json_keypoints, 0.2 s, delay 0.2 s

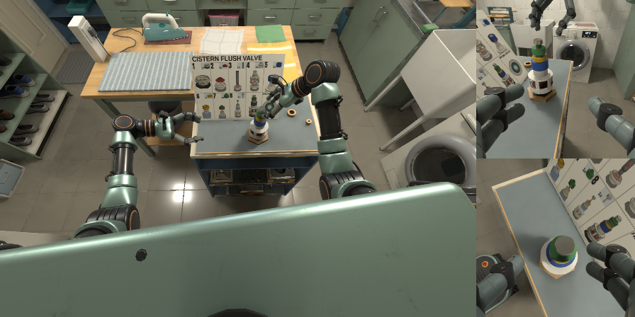R 575 -197 1109, 32 44 -84, 86 -50 7, 65, tips 0 -42 146, 12 40 147, -12 40 147. L 533 79 1086, 6 -95 -29, -100 -5 -4, 67, tips 0 43 146, 12 -41 147, -12 -41 147. Base. Camera 116 -10 1659, 43 -6 -90, -15 -99 0
{"right": {"points": [536.4, -249.5, 1209.5, 538.1, -175.6, 1105.8, 611.3, -218.3, 1111.4], "thumb": [0.0, -41.8, 145.6], "index": [11.5, 40.2, 146.6], "middle": [-11.5, 40.2, 146.6]}, "left": {"points": [526.1, 193.9, 1121.3, 489.8, 77.2, 1084.7, 576.3, 81.4, 1088.1], "thumb": [0.0, 43.1, 145.5], "index": [11.5, -40.7, 146.5], "middle": [-11.5, -40.7, 146.5]}, "base": [0.0, 0.0, 0.000]}

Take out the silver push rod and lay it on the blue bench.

{"right": {"points": [560.8, -224.2, 1217.4, 552.5, -156.7, 1109.7, 625.0, -202.1, 1109.6], "index": [11.5, 41.0, 146.6], "middle": [-11.5, 41.0, 146.6]}, "left": {"points": [535.4, 171.9, 1130.6, 492.6, 57.0, 1095.5, 579.1, 57.3, 1095.3], "thumb": [0.0, 42.5, 145.6], "index": [11.5, -40.7, 146.8], "middle": [-11.5, -40.7, 146.8]}, "base": [0.1, 0.0, 0.000]}
